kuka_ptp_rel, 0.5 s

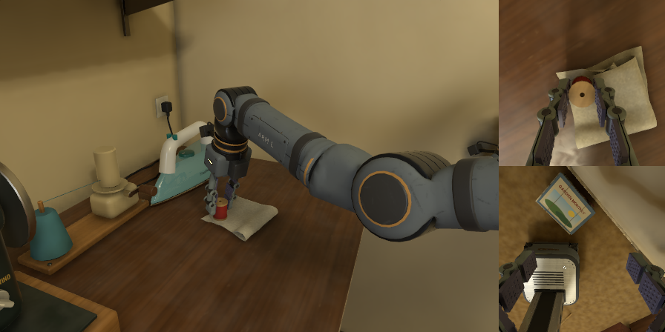R joints 25 0 90 0 -115 0, 532 -217 -21, 0 0 -100, 0 -100 0, 106. L joints 58 19 42 10 -85 1, 698 417 39, 26 7 -96, 26 -96 0, 29. Torso joints 593. Camera 76 600 406, 85 -34 -40, -37 -93 1

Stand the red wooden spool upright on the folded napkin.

L: PTP_REL {A1 1.14, A2 0.30, A3 2.13, A4 -0.07, A5 -3.23, A6 0.09}
L: GRIP(24.0)
